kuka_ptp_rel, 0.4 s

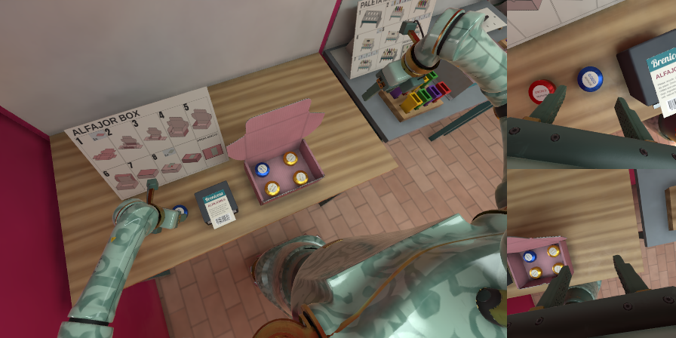R joints 84 52 -57 114 135 -138 109, 462 -258 1142, 21 0 -98, 0 -100 0, 66. L joints 59 79 -75 106 98 -70 13, 422 410 907, 18 -12 -98, -57 -82 0, 76. Torso joints 370. Base. Camera 212 239 1636, 32 -17 -93, -39 -92 3

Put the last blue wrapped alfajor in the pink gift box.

R: PTP_REL {A1 0.01, A2 0.15, A3 0.03, A4 0.21, A5 0.07, A6 0.04, A7 0.05}
L: PTP_REL {A1 -5.37, A2 -8.22, A3 -1.65, A4 -9.98, A5 -6.63, A6 7.86, A7 -3.45}
